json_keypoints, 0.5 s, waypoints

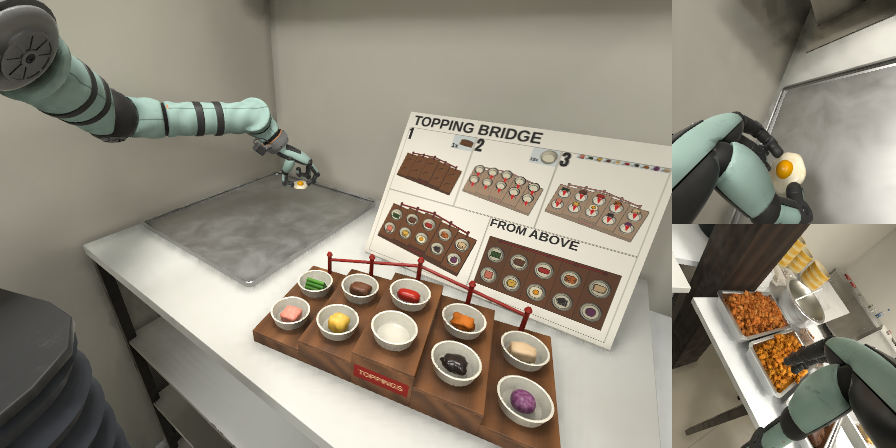R 389 -209 284, 0 0 -100, 100 0 0, 81, tips 13 -10 103, 18 89 104, 3 89 105. L 126 743 55, 1 0 -100, -85 -52 0, 19, tips 13 -17 90, 14 -60 91, 6 -38 54. Base. Camera 448 -19 394, -25 84 -48, 96 29 1
{"right": {"points": [389.3, -208.8, 404.4, 338.5, -209.1, 284.6, 439.1, -209.1, 284.2], "thumb": [12.6, -10.3, 103.3], "index": [17.8, 89.0, 104.3], "middle": [3.4, 89.5, 105.3]}, "left": {"points": [125.6, 743.6, 175.5, 109.5, 732.9, 55.4, 142.9, 753.4, 55.5], "thumb": [13.4, -17.1, 90.4], "index": [13.8, -60.2, 91.4], "middle": [5.6, -37.6, 54.3]}, "base": [0.0, 0.0, 0.000]}

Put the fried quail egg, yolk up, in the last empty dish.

{"right": {"points": [389.7, -209.1, 404.0, 338.9, -209.3, 284.3, 439.5, -209.3, 283.8]}, "left": {"points": [262.8, 623.8, 246.2, 254.5, 611.0, 126.6, 277.4, 619.0, 126.6], "thumb": [13.2, -18.9, 89.3], "index": [14.1, -55.4, 90.0], "middle": [5.6, -37.6, 54.2]}}
